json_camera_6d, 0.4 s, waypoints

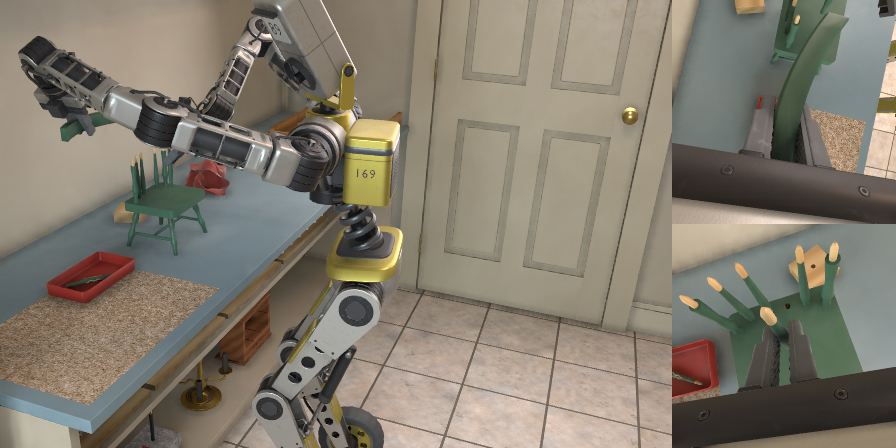R -426 -166 1795, -68 52 52, 40 -33 85, 10. L -560 -213 1552, 14 58 80, 95 16 -28, 18. Base. Camera 798, 3 -92 -40
{"right": {"position": [-0.426, -0.166, 1.795], "rotation": [-0.615, -0.788, -0.014, 0.405, -0.331, 0.853], "gripper": 0.010}, "left": {"position": [-0.560, -0.213, 1.552], "rotation": [0.290, -0.797, 0.530, 0.947, 0.157, -0.281], "gripper": 0.018}, "base": [0.000, 0.000, 0.000]}

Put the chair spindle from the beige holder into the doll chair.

{"right": {"position": [-0.437, -0.163, 1.801], "rotation": [-0.615, -0.788, -0.017, 0.406, -0.335, 0.851], "gripper": 0.000}, "left": {"position": [-0.560, -0.212, 1.552], "rotation": [0.288, -0.798, 0.530, 0.947, 0.156, -0.280], "gripper": 0.000}, "base": [0.000, 0.000, 0.000]}
